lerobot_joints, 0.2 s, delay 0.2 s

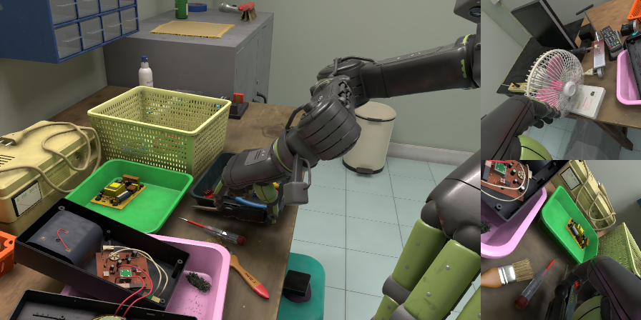R joints 32 64 -40 120 25 -109 78, 405 -421 43, -16 -22 -96, 66 -75 6, 50, tips 16 2 125, 15 90 126, 7 44 64, -10 41 57, -22 41 52. L joints 107 12 -89 92 -110 88 -99, 511 -38 243, 0 0 -100, -100 0 0, 96, tips 15 12 123, 21 -106 124, 4 -106 125, -13 -107 122, -28 -104 102. Torso joints 305. Camera 715 37 437, -48 -74 -47, -85 53 4
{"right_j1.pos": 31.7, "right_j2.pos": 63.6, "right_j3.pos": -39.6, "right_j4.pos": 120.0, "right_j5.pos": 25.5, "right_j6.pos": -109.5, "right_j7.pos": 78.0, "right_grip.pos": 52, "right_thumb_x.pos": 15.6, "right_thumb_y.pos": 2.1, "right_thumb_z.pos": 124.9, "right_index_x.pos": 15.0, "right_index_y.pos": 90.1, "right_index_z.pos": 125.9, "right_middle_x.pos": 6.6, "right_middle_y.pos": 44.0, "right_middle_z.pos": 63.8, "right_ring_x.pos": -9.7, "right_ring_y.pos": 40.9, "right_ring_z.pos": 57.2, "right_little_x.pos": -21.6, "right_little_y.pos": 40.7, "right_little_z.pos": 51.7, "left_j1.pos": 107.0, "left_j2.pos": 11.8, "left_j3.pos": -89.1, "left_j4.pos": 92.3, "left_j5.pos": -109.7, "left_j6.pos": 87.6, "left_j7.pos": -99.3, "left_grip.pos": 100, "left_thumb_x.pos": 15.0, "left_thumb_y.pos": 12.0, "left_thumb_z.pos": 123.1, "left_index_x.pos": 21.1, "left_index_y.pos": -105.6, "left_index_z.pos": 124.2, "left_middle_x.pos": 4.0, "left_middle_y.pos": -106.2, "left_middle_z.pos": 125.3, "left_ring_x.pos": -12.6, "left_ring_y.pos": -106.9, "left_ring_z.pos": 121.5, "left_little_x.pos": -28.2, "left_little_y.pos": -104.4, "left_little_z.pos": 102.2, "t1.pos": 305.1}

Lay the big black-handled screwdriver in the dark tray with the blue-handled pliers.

{"right_j1.pos": 34.2, "right_j2.pos": 64.0, "right_j3.pos": -37.8, "right_j4.pos": 121.4, "right_j5.pos": 27.8, "right_j6.pos": -112.7, "right_j7.pos": 76.1, "right_grip.pos": 37, "right_thumb_x.pos": 15.6, "right_thumb_y.pos": 17.1, "right_thumb_z.pos": 124.9, "right_index_x.pos": 15.8, "right_index_y.pos": 75.8, "right_index_z.pos": 126.1, "right_middle_x.pos": 6.6, "right_middle_y.pos": 45.0, "right_middle_z.pos": 63.1, "right_ring_x.pos": -10.6, "right_ring_y.pos": 42.6, "right_ring_z.pos": 55.6, "right_little_x.pos": -21.2, "right_little_y.pos": 40.8, "right_little_z.pos": 51.5, "left_j1.pos": 107.0, "left_j2.pos": 11.8, "left_j3.pos": -89.1, "left_j4.pos": 92.3, "left_j5.pos": -109.7, "left_j6.pos": 87.6, "left_j7.pos": -99.3, "left_grip.pos": 100, "left_thumb_x.pos": 15.0, "left_thumb_y.pos": 12.0, "left_thumb_z.pos": 123.1, "left_index_x.pos": 21.1, "left_index_y.pos": -105.6, "left_index_z.pos": 124.2, "left_middle_x.pos": 4.0, "left_middle_y.pos": -106.2, "left_middle_z.pos": 125.3, "left_ring_x.pos": -12.6, "left_ring_y.pos": -106.9, "left_ring_z.pos": 121.5, "left_little_x.pos": -28.2, "left_little_y.pos": -104.4, "left_little_z.pos": 102.2, "t1.pos": 305.1}
